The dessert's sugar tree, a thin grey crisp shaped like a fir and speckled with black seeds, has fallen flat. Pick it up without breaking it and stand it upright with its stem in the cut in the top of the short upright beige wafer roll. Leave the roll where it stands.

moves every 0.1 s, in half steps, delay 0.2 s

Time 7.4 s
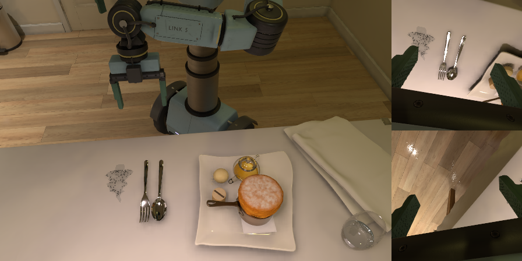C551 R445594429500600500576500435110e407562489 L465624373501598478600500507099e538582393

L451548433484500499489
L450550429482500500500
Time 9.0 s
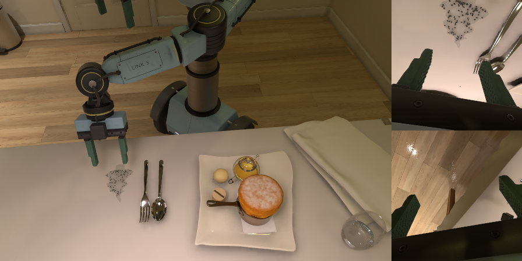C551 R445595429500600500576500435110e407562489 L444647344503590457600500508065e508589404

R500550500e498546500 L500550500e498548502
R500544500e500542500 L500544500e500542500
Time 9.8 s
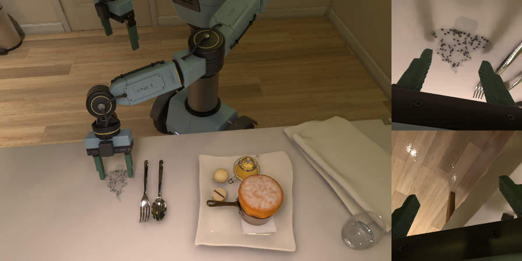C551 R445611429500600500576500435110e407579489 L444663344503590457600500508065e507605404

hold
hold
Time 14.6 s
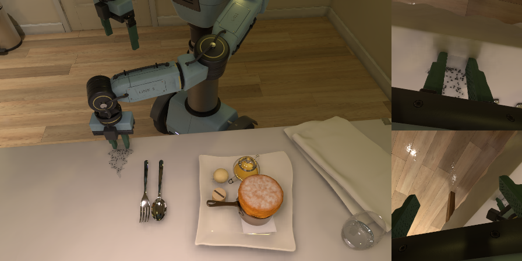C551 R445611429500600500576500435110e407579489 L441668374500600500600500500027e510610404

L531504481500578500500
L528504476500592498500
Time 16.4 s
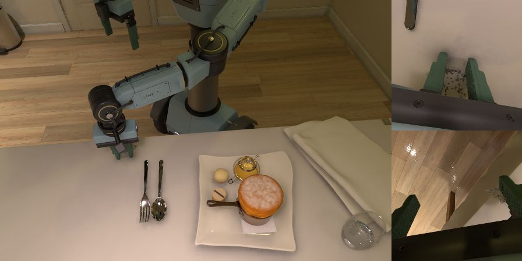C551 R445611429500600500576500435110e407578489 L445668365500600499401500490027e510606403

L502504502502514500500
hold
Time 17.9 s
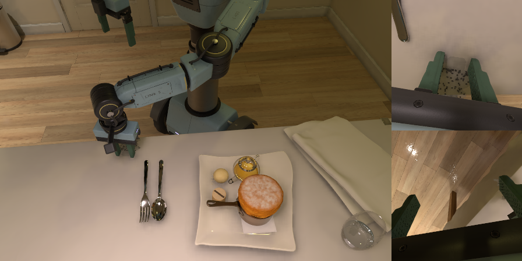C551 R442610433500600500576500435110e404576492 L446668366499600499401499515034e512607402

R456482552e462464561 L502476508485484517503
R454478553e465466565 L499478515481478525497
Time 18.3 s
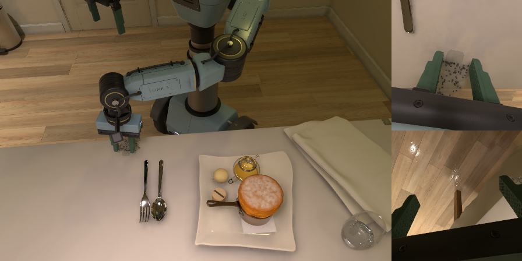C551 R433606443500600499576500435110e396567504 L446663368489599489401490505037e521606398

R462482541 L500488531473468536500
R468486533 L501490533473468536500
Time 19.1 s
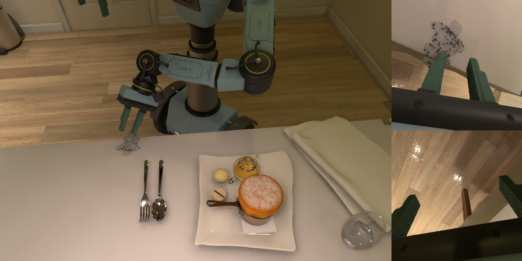C551 R421600456500600500576500435110e387565520 L446659382461569440426437476030e541617396

L503496544471468537500
L505498544471466537497
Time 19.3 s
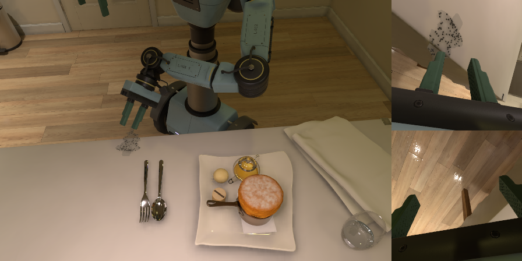C551 R421600456500600500576500435110e387565520 L446659387460556428439425475033e539622399

L504502540471464535500
L503510532471466535500
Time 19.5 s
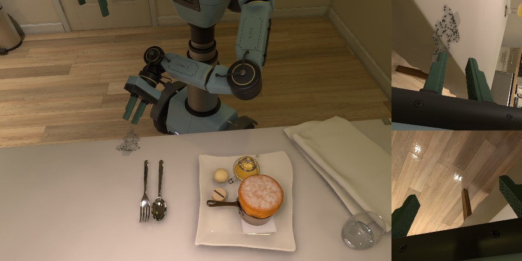C551 R421600456500600500576500435110e387565520 L447658392462543418453415477026e535628402

L500522520471468535500
L501532512473468534500e468566570
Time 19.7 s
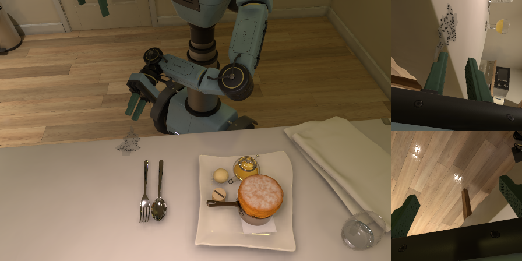C551 R421600456500600500576500435110e387565520 L447659396469529409468407481026e530635407

Re501494504 L501534504476472530500e480570578
L501532496481476525495e486556568
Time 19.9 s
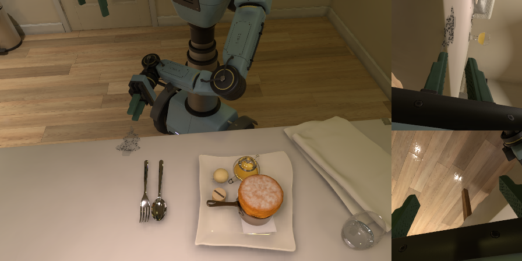C551 R421600456500600500576500435110e387565520 L447662398478515404483402489026e525640413

L500520482489486515500e493534544
L499512474495494505491e505518523
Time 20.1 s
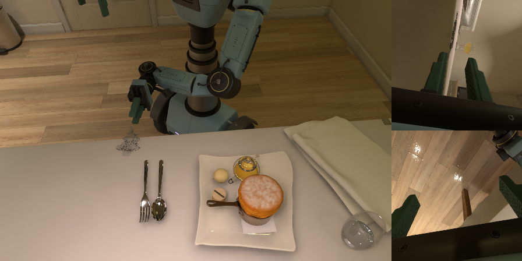C551 R421600456500600500576500435110e387565520 L448665398487504401495400496026e523648422

L498504472
L497500474e506504501
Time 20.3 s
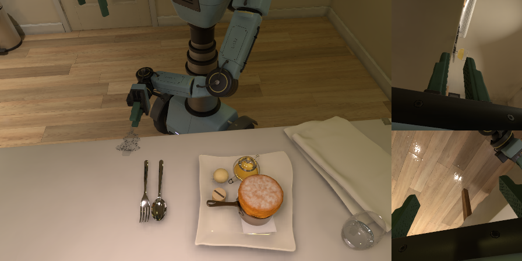C551 R421600456500600500576500435110e387564520 L447667396492501400499400499015e522652427

L497498478
L499502488
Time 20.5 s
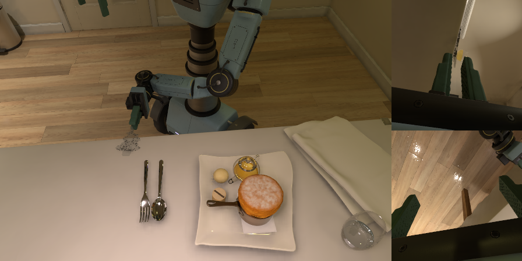C551 R421600456500600500576500435110e387564520 L447667393492500400500400500014e522653428

L499500494
L500500498500500500503
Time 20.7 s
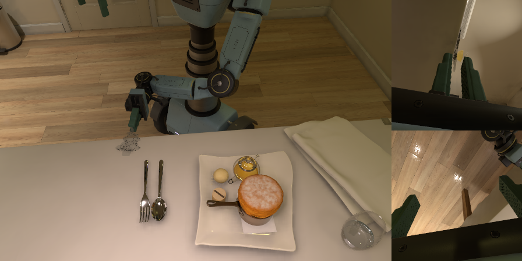C551 R421600456500600500576500435110e387564520 L447667391492500400500400500014e523653428

hold
L500500500500500500496
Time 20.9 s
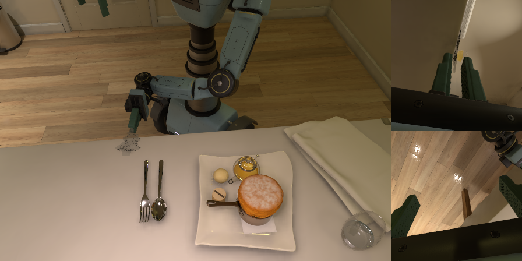C551 R421600456500600500576500435110e387564520 L447668390492500400500400500014e523653428

hold
hold
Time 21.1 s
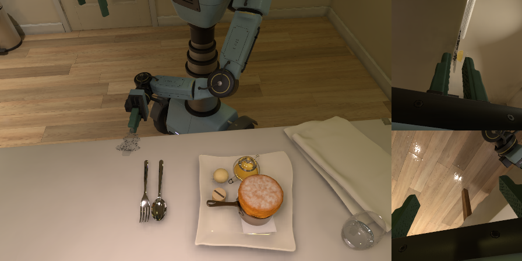C551 R421600456500600500576500435110e387564520 L447667390492500400500400500016e523653428

L500500500500500500497
hold
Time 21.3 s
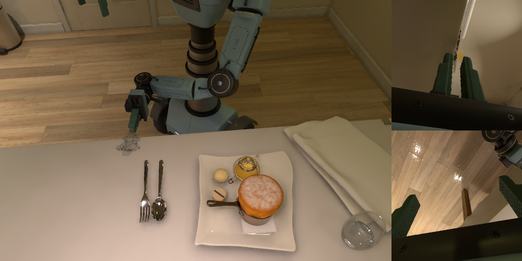C551 R421600456500600500576500435110e387564520 L447667390492500400500400500013e523653428

L500500500500500500497
hold
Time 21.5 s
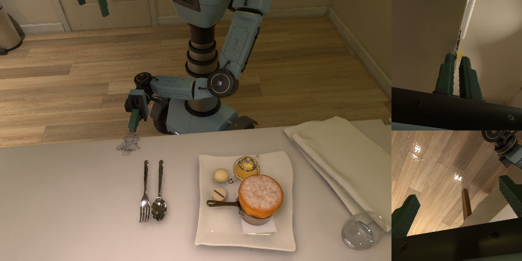C551 R421600456500600500576500435110e387564520 L447667390492500400500400500009e523653428

L500500500500500500497
hold
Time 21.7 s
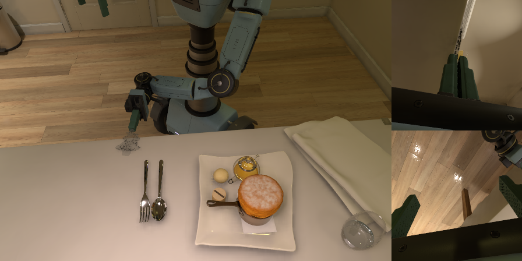C551 R421600456500600500576500435110e387564520 L447667390492500400500400500002e523653428

hold
L500496500500500500509
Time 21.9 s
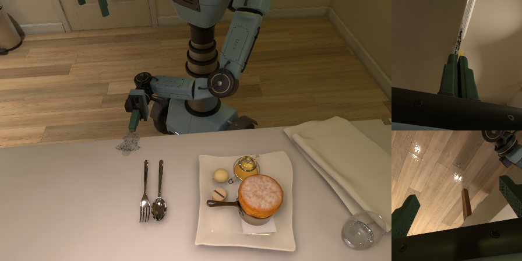C551 R421600456500600500576500435110e387564520 L447667390492500400500400500002e523653428

L500490498
L507480494504502499500
L517470492510504500500
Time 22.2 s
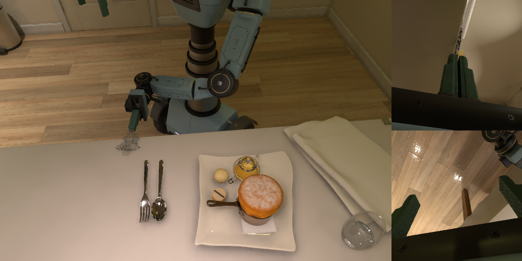C551 R421600456500600500576500435110e387564520 L447667390492500400500400500001e523653428

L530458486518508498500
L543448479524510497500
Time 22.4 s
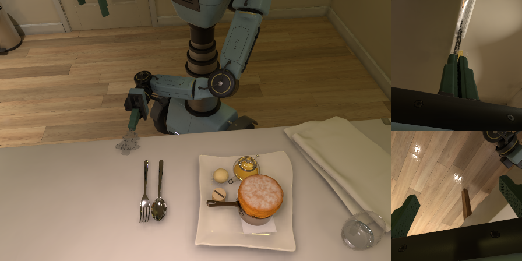C551 R421600456500600500576500435110e387564520 L447665390491501400499400499002e524652426

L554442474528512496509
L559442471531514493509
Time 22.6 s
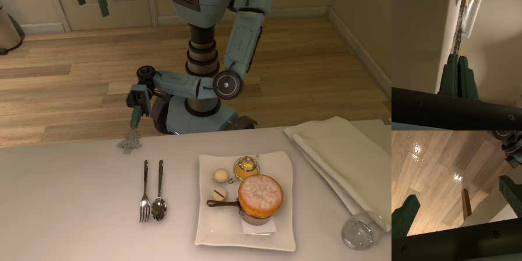C551 R421600456500600500576500435110e387564520 L450661388489508401499400492003e529651423

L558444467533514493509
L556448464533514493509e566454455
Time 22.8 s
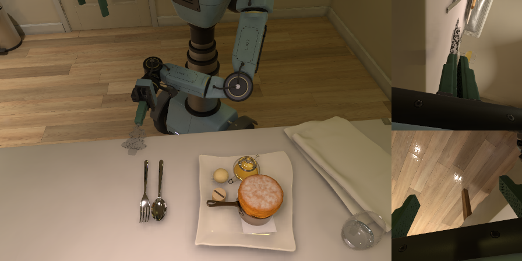C551 R421600456500600500576500435110e387564520 L456654386484519403497402481004e537649418

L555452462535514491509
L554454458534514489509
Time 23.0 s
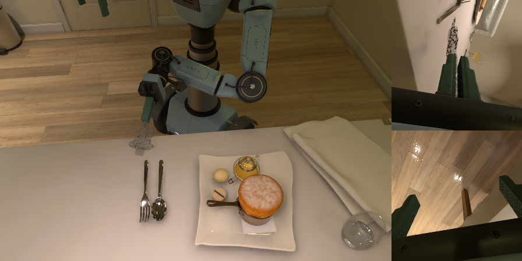C551 R421600456500600500576500435110e387564520 L463648382479532408492405469005e545645413

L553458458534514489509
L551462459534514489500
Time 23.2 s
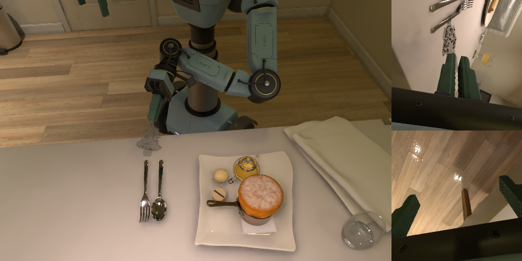C551 R421600456500600500576500435110e387564520 L469643378476544414487410458006e552639408

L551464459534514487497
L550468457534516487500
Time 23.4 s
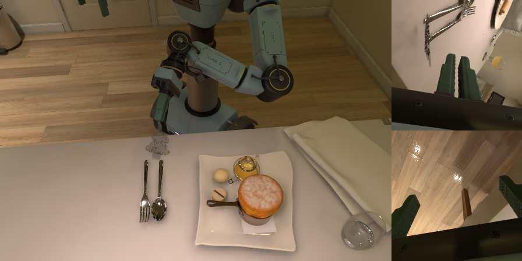C551 R421600456500600500576500435110e387564520 L475638373473556422481417447005e558634405

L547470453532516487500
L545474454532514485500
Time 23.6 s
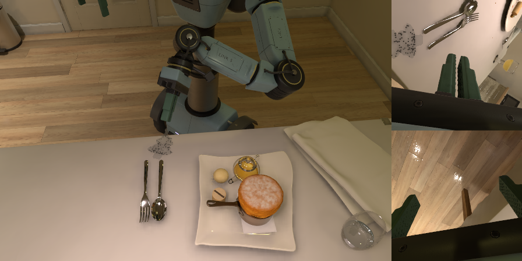C551 R421600456500600500576500435110e387564520 L480634369473567431474426439005e564628402

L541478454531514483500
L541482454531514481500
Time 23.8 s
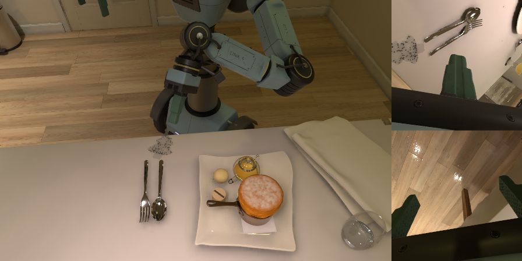C551 R421600456500600500576500435110e387564520 L486631363472576441466435432000e568623401

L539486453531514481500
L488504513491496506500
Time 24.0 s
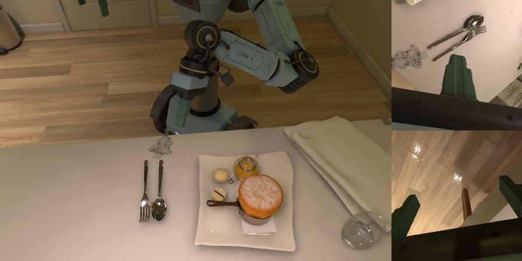C551 R421600456500600500576500435110e387564520 L490628358474584452459446427000e568618399

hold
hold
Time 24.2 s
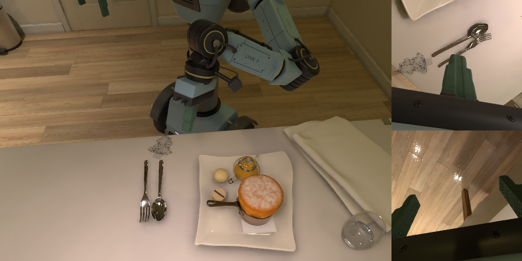C551 R421600456500600500576500435110e387564520 L495626353478591464451458424000e566614397

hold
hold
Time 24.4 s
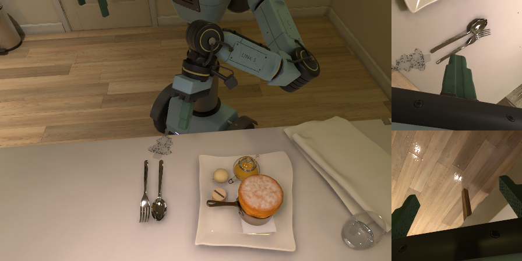C551 R421600457500600500576500435110e387564520 L491628358475586455457448426000e568617399

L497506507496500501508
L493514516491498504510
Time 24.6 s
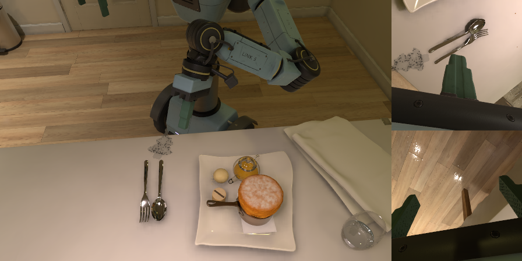C551 R421600456500600500576500435110e387564520 L491628357475585455457448426000e568617399

L489528527483496508500
L486538540475494509500
